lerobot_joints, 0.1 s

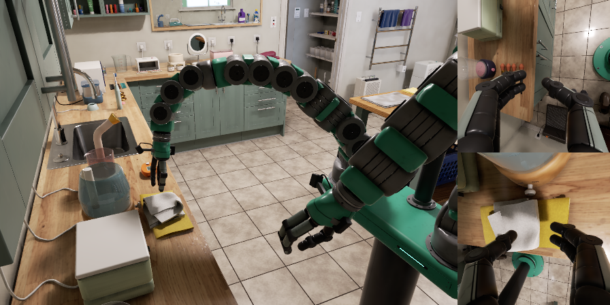R joints 22 16 -1 13 20 24 65, 758 -375 940, 22 24 -95, 2 -97 -25, 53, tips 0 -36 145, 12 34 147, -12 34 147. L joints 11 2 -1 27 35 17 -36, 592 173 1063, 38 -36 -85, -91 3 -42, 25, tips 0 22 145, 12 -20 146, -12 -21 146. Camera 918 594 1527, -36 -82 -44, -92 40 -1
{"right_j1.pos": 22.0, "right_j2.pos": 16.5, "right_j3.pos": -0.8, "right_j4.pos": 12.7, "right_j5.pos": 19.6, "right_j6.pos": 24.5, "right_j7.pos": 65.1, "right_grip.pos": 42, "right_thumb_x.pos": 0.0, "right_thumb_y.pos": -36.0, "right_thumb_z.pos": 145.4, "right_index_x.pos": 11.5, "right_index_y.pos": 34.2, "right_index_z.pos": 146.7, "right_middle_x.pos": -11.5, "right_middle_y.pos": 34.4, "right_middle_z.pos": 146.8, "left_j1.pos": 10.6, "left_j2.pos": 2.4, "left_j3.pos": -0.5, "left_j4.pos": 27.0, "left_j5.pos": 34.7, "left_j6.pos": 16.7, "left_j7.pos": -35.8, "left_grip.pos": 20, "left_thumb_x.pos": 0.0, "left_thumb_y.pos": 21.6, "left_thumb_z.pos": 145.0, "left_index_x.pos": 11.5, "left_index_y.pos": -19.7, "left_index_z.pos": 146.3, "left_middle_x.pos": -11.5, "left_middle_y.pos": -20.7, "left_middle_z.pos": 146.0}

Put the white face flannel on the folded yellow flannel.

{"right_j1.pos": 22.1, "right_j2.pos": 15.4, "right_j3.pos": -0.4, "right_j4.pos": 12.9, "right_j5.pos": 19.4, "right_j6.pos": 25.0, "right_j7.pos": 64.8, "right_grip.pos": 43, "right_thumb_x.pos": 0.0, "right_thumb_y.pos": -36.2, "right_thumb_z.pos": 145.2, "right_index_x.pos": 11.5, "right_index_y.pos": 34.8, "right_index_z.pos": 146.8, "right_middle_x.pos": -11.5, "right_middle_y.pos": 35.0, "right_middle_z.pos": 146.9, "left_j1.pos": 10.6, "left_j2.pos": 2.4, "left_j3.pos": -0.5, "left_j4.pos": 27.0, "left_j5.pos": 34.7, "left_j6.pos": 16.7, "left_j7.pos": -35.8, "left_grip.pos": 20, "left_thumb_x.pos": 0.0, "left_thumb_y.pos": 21.9, "left_thumb_z.pos": 144.8, "left_index_x.pos": 11.5, "left_index_y.pos": -19.7, "left_index_z.pos": 146.3, "left_middle_x.pos": -11.5, "left_middle_y.pos": -21.1, "left_middle_z.pos": 146.0}
